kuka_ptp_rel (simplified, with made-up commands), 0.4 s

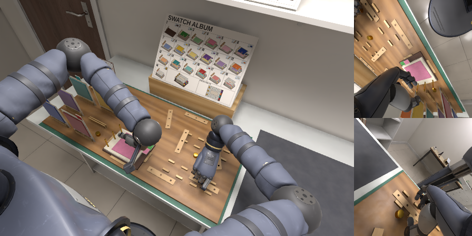R joints 71 37 -91 86 104 -101 -141, 430 -198 40, -2 11 -99, -99 -16 0, 30, tips 16 16 107, 16 78 108, 6 43 75, -10 40 66, -21 39 60. L joints 94 8 -109 114 79 -106 28, 372 103 153, 6 92 -39, -37 38 85, 26, tips 15 -26 124, 24 -68 126, 6 -67 125, -10 -40 66, -22 -39 60. Torso joints 706. Base. Camera 92 -241 748, 58 29 -76, 48 -87 3

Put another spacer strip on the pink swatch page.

R: PTP_REL {A1 -2.28, A2 0.17, A3 0.89, A4 0.78, A5 -1.71, A6 0.72, A7 0.49}
R: GRIP(30.0)
L: PTP_REL {A1 13.19, A2 25.01, A3 -2.97, A4 16.08, A5 0.01, A6 7.99, A7 10.10}
SET_torso({t1 1.5})
